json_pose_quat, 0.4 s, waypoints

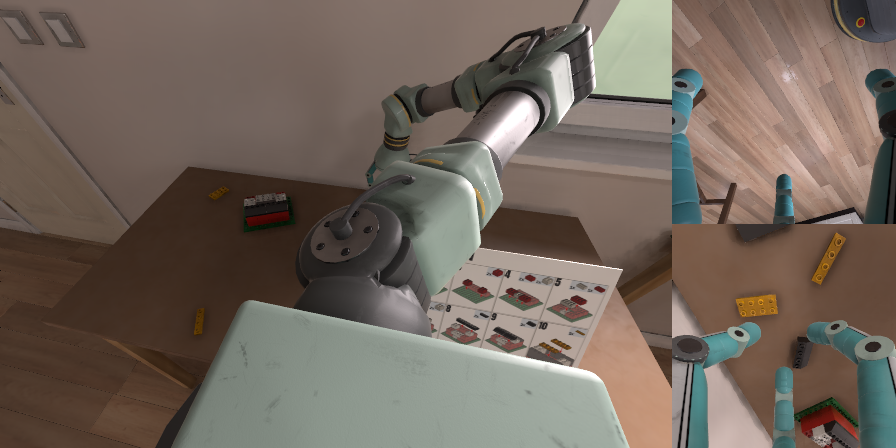R 25 -691 893, 1 0 -100, 69 72 1, 48, tips 0 -32 147, 27 16 147, -28 16 147. L 51 607 1086, 0 0 -100, 0 -100 0, 142, tips 0 82 147, 71 -41 147, -71 -41 147. Base. Head -78 47. Camera 38 -78 1402, 14 -66 -73, -98 -21 0
{"right": {"position": [0.025, -0.691, 0.893], "rotation": [0.005, 0.373, 0.928, 0.001], "gripper": 0.048, "thumb": [0.000, -0.032, 0.147], "index": [0.027, 0.016, 0.147], "middle": [-0.028, 0.016, 0.147]}, "left": {"position": [0.051, 0.607, 1.086], "rotation": [0.000, 1.000, -0.001, -0.001], "gripper": 0.142, "thumb": [0.000, 0.082, 0.147], "index": [0.071, -0.041, 0.147], "middle": [-0.071, -0.041, 0.147]}, "base": [0.000, 0.000, 0.000], "head": [-1.357, 0.824]}

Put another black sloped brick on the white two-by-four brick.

{"right": {"position": [-0.075, -0.703, 0.838], "rotation": [0.001, 0.649, 0.760, 0.002], "index": [0.028, 0.016, 0.147]}, "left": {"position": [0.051, 0.606, 1.086], "rotation": [0.000, 1.000, -0.001, 0.000]}}
